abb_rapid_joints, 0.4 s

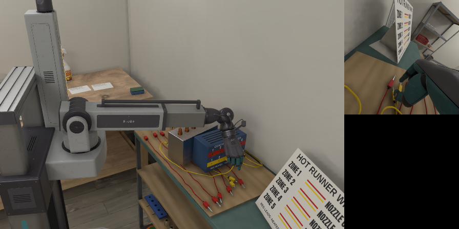R joints -3 85 154 -37 -79 96, 727 -72 946, 12 2 -99, 8 -100 -1, 8, tips 16 28 122, 15 67 123, 6 36 86, -9 31 78, -18 32 70. Torso joints 704. Base. Camera 249 -1257 1884, 13 87 -48, 99 -14 1
MoveAbsJ [-3.1,84.5,154.0,-37.1,-79.2,96.4], vmax, fine, tool0;
g_MoveTo 8.3;
Set_thumb [15.6,28.3,121.7];
Set_index [15.1,66.9,122.8];
Set_middle [6.2,36.3,86.3];
Set_ring [-8.6,31.4,78.3];
Set_little [-18.2,32.3,70.3];
Set_torso [703.6];
Set_base [0.0,0.0,0.0];

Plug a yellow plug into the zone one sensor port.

MoveAbsJ [-3.5,84.3,186.5,-37.2,-90.7,110.5], vmax, fine, tool0;
g_MoveTo 8.4;
Set_thumb [15.9,28.8,121.5];
Set_index [15.1,67.2,122.9];
Set_middle [6.6,35.8,86.1];
Set_ring [-8.6,31.2,77.3];
Set_little [-17.5,31.9,70.3];
